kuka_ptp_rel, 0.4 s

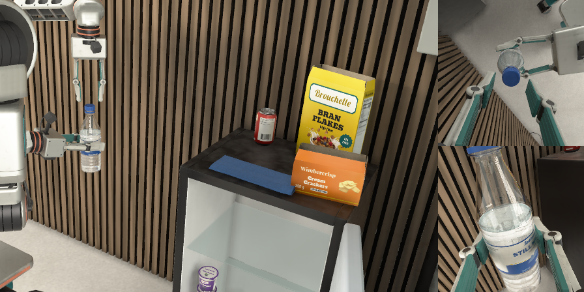R joints -4 3 -47 104 81 84 52, 511 -132 829, 91 -36 -22, -36 -93 0, 61. L joints 86 -11 -81 68 -139 121 80, 502 -128 991, 0 0 -100, -68 73 0, 50. Torso joints 317. Camera -589 -1111 1482, 82 40 -40, 47 -88 9

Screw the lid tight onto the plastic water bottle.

R: GRIP(51.4)
L: PTP_REL {A1 -1.33, A2 -0.03, A3 -0.63, A4 -0.21, A5 -0.34, A6 -1.34, A7 0.52}
